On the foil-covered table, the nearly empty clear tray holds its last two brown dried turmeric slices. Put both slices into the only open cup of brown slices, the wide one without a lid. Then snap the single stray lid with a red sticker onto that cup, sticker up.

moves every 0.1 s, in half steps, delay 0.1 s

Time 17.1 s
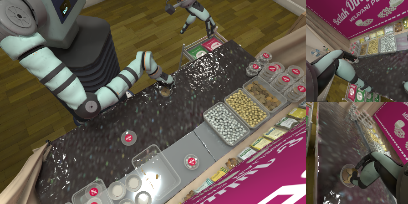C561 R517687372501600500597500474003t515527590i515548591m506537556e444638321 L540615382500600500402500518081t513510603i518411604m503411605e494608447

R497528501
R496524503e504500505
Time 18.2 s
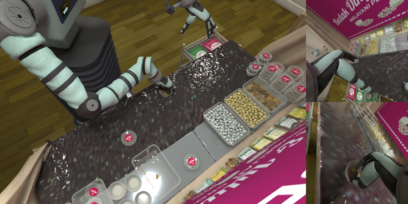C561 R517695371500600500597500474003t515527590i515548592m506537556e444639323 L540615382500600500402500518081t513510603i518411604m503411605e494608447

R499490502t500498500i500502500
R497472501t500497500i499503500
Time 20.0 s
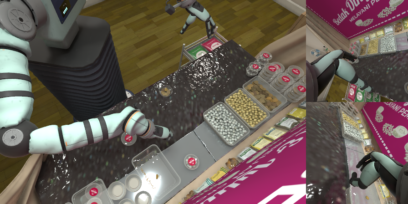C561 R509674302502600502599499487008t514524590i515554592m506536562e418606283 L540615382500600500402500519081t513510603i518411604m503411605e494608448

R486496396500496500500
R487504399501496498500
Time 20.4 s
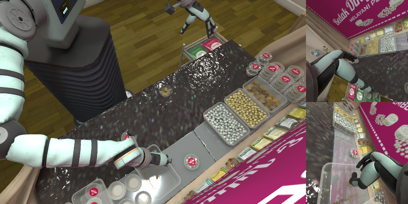C561 R506675278502600504600498491008t514524590i515554592m506536562e416599281 L540615382500600500402500519081t513510603i518411604m503411605e494608448

R494528474
R497518494
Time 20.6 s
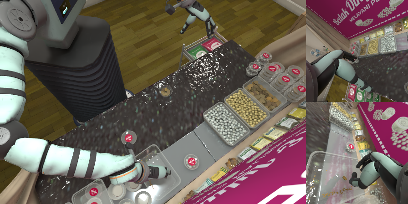C561 R505678271503600504600498492008t514524590i515554592m506536562e416601281 L540615382500600500402500519081t513510603i518411604m503411605e494608448

R499504502
hold
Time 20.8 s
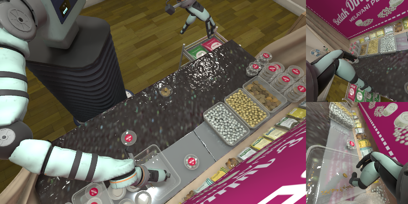C561 R505680269502600504600498492008t514524590i515554592m506536562e417603282 L540615382500600500402500519081t513510603i518411604m503411605e494608448

R498496504
hold
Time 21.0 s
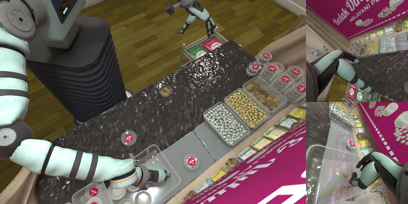C561 R505680269502600503600498492008t514524590i515554592m506536562e417604282 L540615382500600500402500518081t513510603i518411604m503411605e494608448

hold
hold
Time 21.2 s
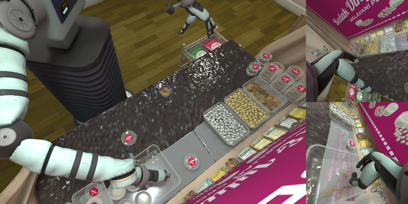C561 R505680269502600503600498492008t514524590i515554592m506536562e417604282 L540615382500600500402500518081t513510603i518411604m503411605e494608448

hold
hold
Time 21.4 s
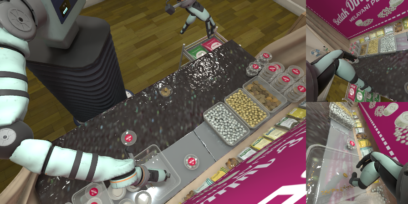C561 R505681269502600503600498492008t514524590i515554592m506536562e417604282 L540615382500600500402500518081t513510603i518411604m503411605e494608448

R499494506
hold
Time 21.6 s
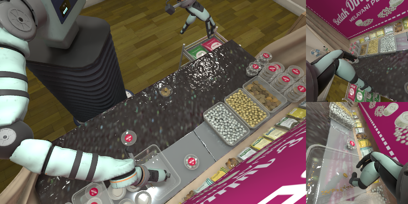C561 R505681269502600503600498492008t514524590i515554592m506536562e417604282 L540615382500600500402500519081t513510603i518411604m503411605e494608448

hold
hold
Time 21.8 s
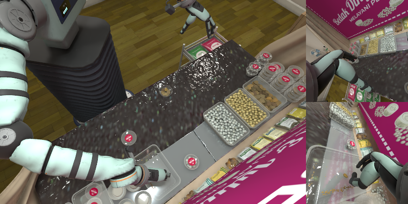C561 R505680270502600503600498492008t514524590i515554592m506536562e417603282 L540615382500600500402500518081t513510603i518411604m503411605e494608448

hold
hold
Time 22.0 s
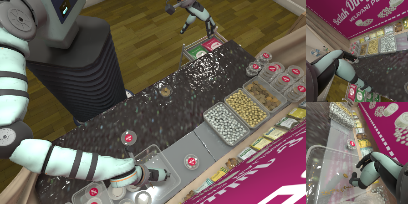C561 R505680270502600503600498492008t514524590i515554592m506536562e417603282 L540615382500600500402500518081t513510603i518411604m503411605e494608448

R499512502500504500500
R501530503500506500500
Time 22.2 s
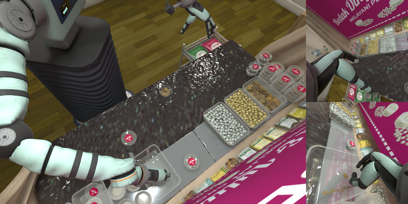C561 R505680270502600503600498492008t514524590i515554592m506536562e417603282 L540615382500600500402500518081t513510603i518411604m503411605e494608448

R501540503498508499500
R499544502498508499500e520526513
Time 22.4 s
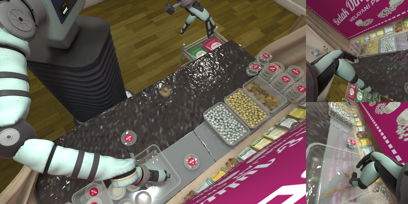C561 R505684270502600503599498490008t514524590i515554592m506536562e418606283 L540615382500600500402500518081t513510603i518411604m503411605e494608448

R498536504
R498524504
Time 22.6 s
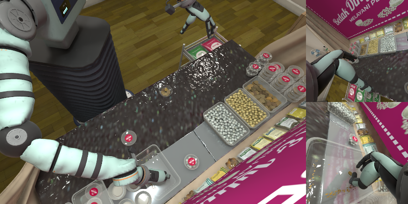C561 R506690270503600503599498487008t514524590i515554592m506536562e420609284 L540615382500600500402500519081t513510603i518411604m503411605e494608448

R498514504
R499504502
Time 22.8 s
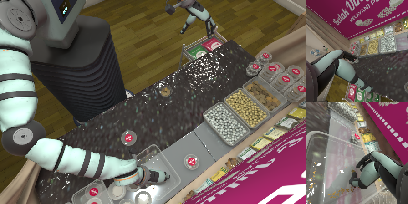C561 R506693270503600503599498487008t514524590i515554592m506536562e421611285 L540615382500600500402500519081t513510603i518411604m503411605e494608448

hold
hold
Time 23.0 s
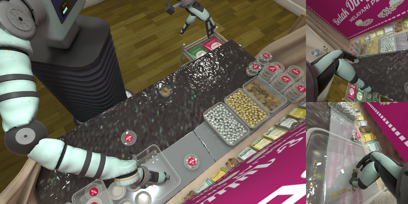C561 R506694270503600503599498487008t514524590i515554592m506536562e421612286 L540615382500600500402500518081t513510603i518411604m503411605e494608448

Rt500501500
hold
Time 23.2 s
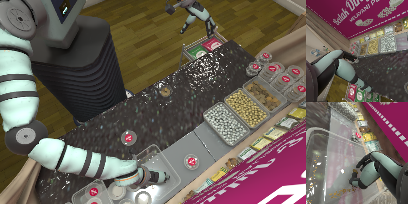C561 R506694270503600503599498487008t514524590i515554592m506536562e421612286 L540615382500600500402500518081t513510603i518411604m503411605e494608448

hold
hold
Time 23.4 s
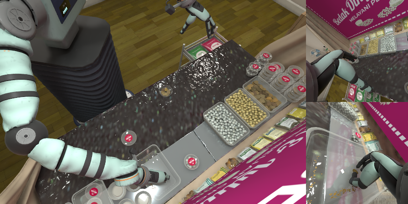C561 R506694270503600503599498487008t514525590i515554592m506536562e421612286 L540615382500600500402500518081t513510603i518411604m503411605e494608448

Ri500499500
Rt500504500i501495500
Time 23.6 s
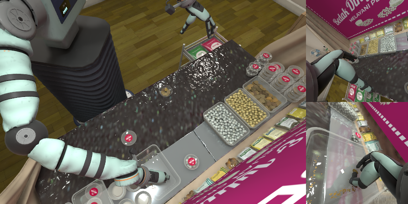C561 R506694270503600503599498487008t514525590i515554592m506536562e421612286 L540615382500600500402500518081t513510603i518411604m503411605e494608448

hold
Ri500495500
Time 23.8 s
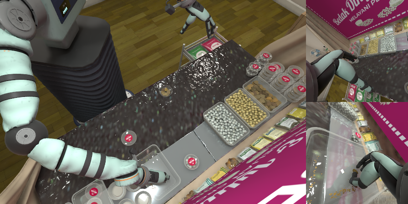C561 R506694270503600503599498487006t514526590i515553592m506536562e421612286 L540615382500600500402500518081t513510603i518411604m503411605e494608448

Ri500495500
Rt500502500i500495500
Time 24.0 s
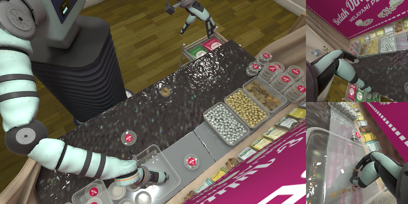C561 R506694270503600503599498487002t515529590i515550592m506536562e421612286 L540615382500600500402500518081t513510603i518411604m503411605e494608448

Rt500498500i500499500
Rt500500499i500498499
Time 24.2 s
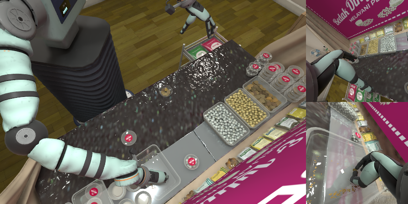C561 R506694270503600503599497487001t515529591i515548592m506536562e421612286 L540615382500600500402500518081t513510603i518411604m503411605e494608448

Rt501502498i501498498m500500498
Rt501504498i501496498m500500497
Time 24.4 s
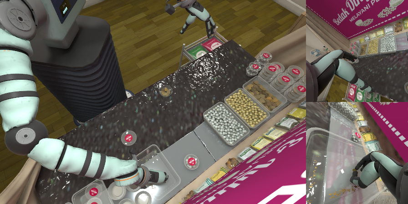C561 R506694270503600503599498487001t514528591i515547592m506536562e421612286 L540615382500600500402500518081t513510603i518411604m503411605e494608448

hold
Rt500504499m500500497
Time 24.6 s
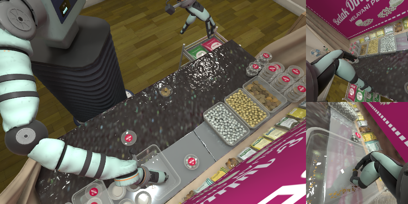C561 R506694270503600503599498487001t515528590i516547592m506536560e421612286 L540615382500600500402500518081t513510603i518411604m503411605e494608448

Rm500500497
hold
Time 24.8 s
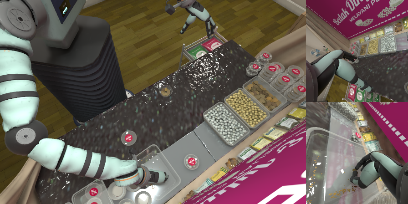C561 R506694270503600503599498487001t515528590i516547592m506536559e421612286 L540615382500600500402500518081t513510603i518411604m503411605e494608448

R498492504
R498486504m500501498
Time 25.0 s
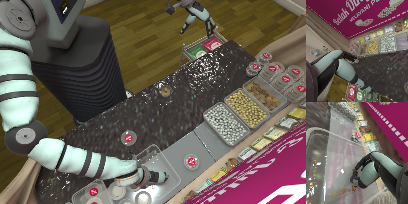C561 R506694270503600503599498487000t515529590i516547592m506536557e421612286 L540615382500600500402500518081t513510603i518411604m503411605e494608448

R498474504
R498460504
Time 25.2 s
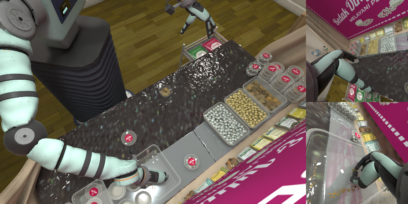C561 R506693270503600503599498487001t515529590i516547592m506537556e421611285 L540615382500600500402500518081t513510603i518411604m503411605e494608448

R498450504
R500446509
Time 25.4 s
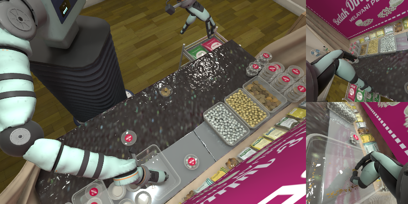C561 R506689270503600503599497487001t515529590i516547592m506537555e420608284 L540615382500600500402500519081t513510603i518411604m503411605e494608448

R500446521499502502500
R503446540
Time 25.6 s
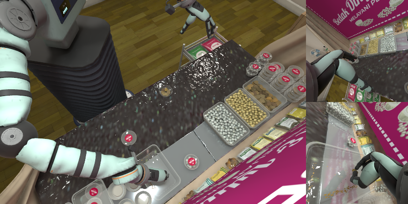C561 R506684270503600502599497487001t515529590i516547592m506537555e418604282 L540615382500600500402500518081t513510603i518411604m503411605e494608448

R505452562502502501500
R507468586502502501500
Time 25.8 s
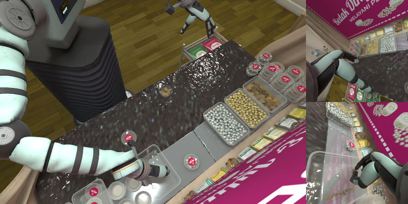C561 R506678274502600502599498485001t515529591i516547592m506537555e417600281 L540615382500600500402500518081t513510603i518411604m503411605e494608448

R509482599499504502500
R509492603499504502500
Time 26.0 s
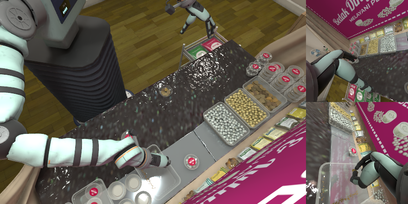C561 R507674283502600502599498485001t515529591i516547592m506537555e417599281 L540615382500600500402500518081t513510603i518411604m503411605e494608448

R511498604500504500500
R511502604500504500500
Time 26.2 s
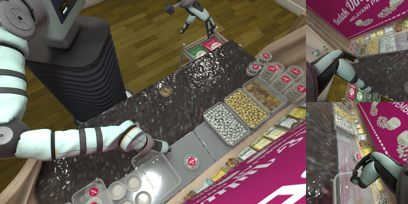C561 R508674294501600501599499483001t515529591i516547592m506537555e418602281 L540615382500600500402500518081t513510603i518411604m503411605e494608448

R509504603500504500500
R509508603
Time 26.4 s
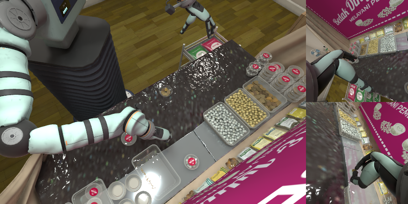C561 R510674305501600501598499481001t514529590i516547592m506537555e420606283 L540615382500600500402500518081t513510603i518411604m503411605e494608448

R509510603499502502500
R508510605499504502500
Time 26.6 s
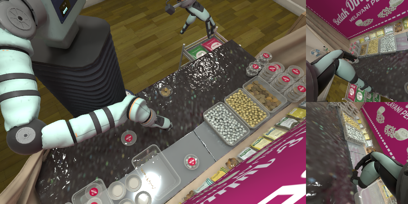C561 R511676317502600501598499480001t514529591i516547592m506537555e424612287 L540615382500600500402500518081t513510603i518411604m503411605e494608448

R509512603500504500500
R510512602500504500500e548546549
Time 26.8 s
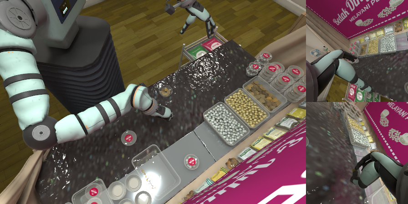C561 R512677328501600501598499479001t514529590i516547592m506537555e428618291 L540615382500600500402500518081t513510603i518411604m503411605e494608448

R509512603499504502500
R509512603
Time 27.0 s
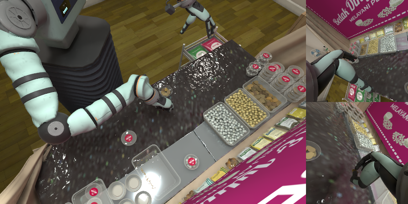C561 R513679339501600501597499477001t514529590i516547592m506537555e433623297 L540615382500600500402500518081t513510603i518411604m503411605e494608448

R508512601500502500500
R508516598500504500500
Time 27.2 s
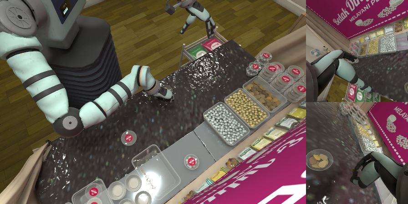C561 R515681350500600500597500476001t514529590i516547592m506537555e438628304 L540615382500600500402500518081t513510603i518411604m503411605e494608447

R506520584e534528567
R504526555498502499500e522516547
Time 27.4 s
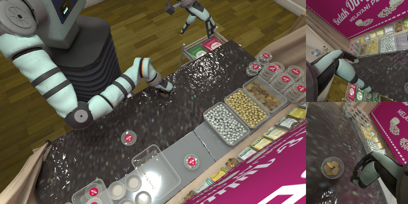C561 R516683361500600501597500475001t514529590i516547592m506537555e442633312 L540615382500600500402500518081t513510603i518411604m503411605e494608447

R501524528
R499512511500500500500
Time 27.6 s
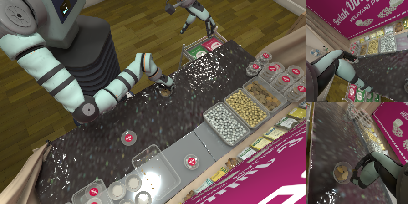C561 R516686368500600500597500474001t514529591i516547592m506537555e445635317 L540615382500600500402500519081t513510603i518411604m503411605e494608447

hold
hold
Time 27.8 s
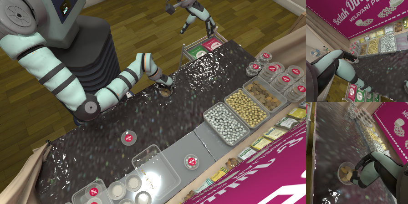C561 R516688369500600500596500474001t514529591i516547592m506537555e445636319 L540615382500600500402500518081t513510603i518411604m503411605e494608447

hold
hold
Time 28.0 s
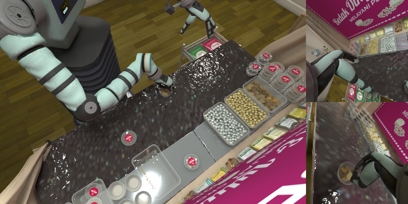C561 R516688369500600500597500474001t514529591i516547592m506537555e445636319 L540615382500600500402500518081t513510603i518411604m503411605e494608447

hold
hold
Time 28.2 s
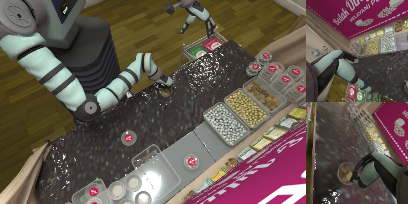C561 R516688369500600500597500474001t514529591i516547592m506537555e445636319 L540615382500600500402500518081t513510603i518411604m503411605e494608448

R498498499
hold
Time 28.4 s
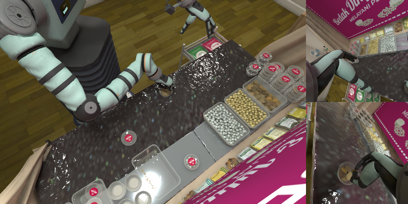C561 R516688369500600500597500474001t514529591i516547592m506537555e445636319 L540615382500600500402500518081t513510603i518411604m503411605e494608448

hold
hold
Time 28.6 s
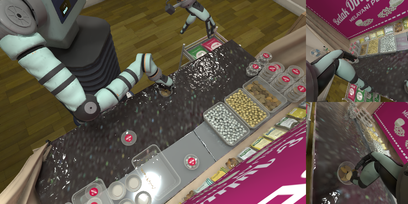C561 R516688369500600500597500474001t514529591i516547592m506537555e445636318 L540615382500600500402500518081t513510603i518411604m503411605e494608447

hold
R497498501
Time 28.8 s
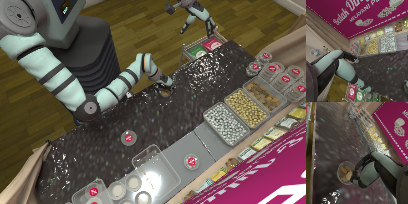C561 R516688369500600500597500474001t514529591i516547592m506537555e445636318 L540615382500600500402500519081t513510603i518411604m503411605e494608447

R497510501t502504498
R497524501
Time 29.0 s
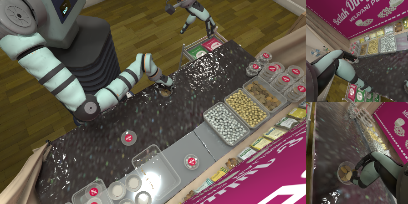C561 R516688369500600500597500474001t514529591i516547592m506537555e445636318 L540615382500600500402500519081t513510603i518411604m503411605e494608447

R497524501501498498500
R499520502
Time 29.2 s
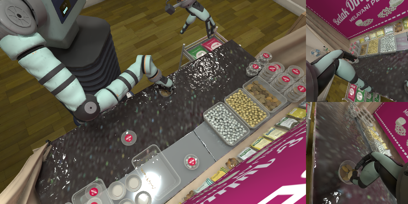C561 R516691369500600500596500474001t516528591i516547592m506537555e444637319 L540615382500600500402500519081t513510603i518411604m503411605e494608447

R499514502
R499506502
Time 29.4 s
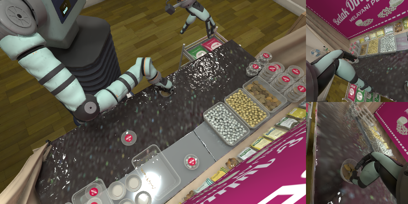C561 R516694369500600500597500475001t516528591i516547592m506537555e444637319 L540615382500600500402500518081t513510603i518411604m503411605e494608447

R497502501
R497498501
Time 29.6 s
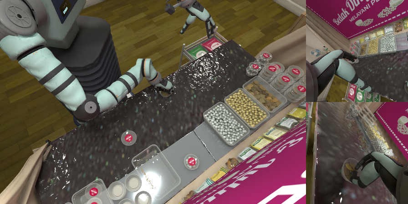C561 R516695369500600500597500475001t516528591i516547592m506537555e444637320 L540615382500600500402500518081t513510603i518411604m503411605e494608447

hold
R499496502
